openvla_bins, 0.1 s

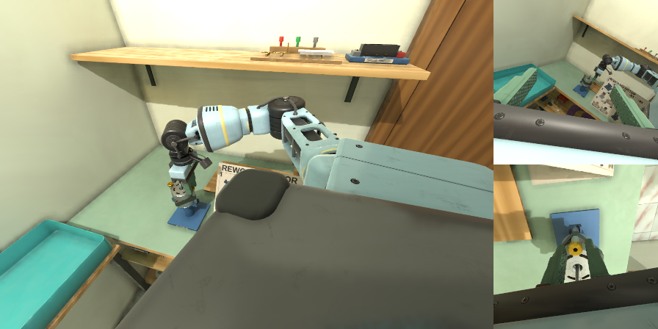R -197 81 631, 0 78 63, -13 62 -77, 28. L -373 301 -115, -17 -56 81, 96 -28 1, 110. Base. Head -61 39. Camera 633, 0 -78 -63

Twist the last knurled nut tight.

128 128 128 128 162 155 22 128 128 128 128 128 128 255 128 128 128 128 128
